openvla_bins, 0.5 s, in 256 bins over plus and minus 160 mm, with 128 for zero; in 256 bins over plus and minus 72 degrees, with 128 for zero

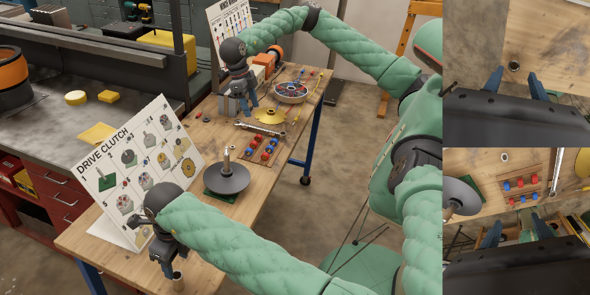R 106 -136 1166, 33 83 44, 44 -55 71, 62. L -108 277 802, 2 79 61, 44 -56 70, 52. Base. Camera 807, -2 -79 -61

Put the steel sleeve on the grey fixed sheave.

160 97 181 130 126 131 143 127 128 128 128 128 128 121 128 128 128
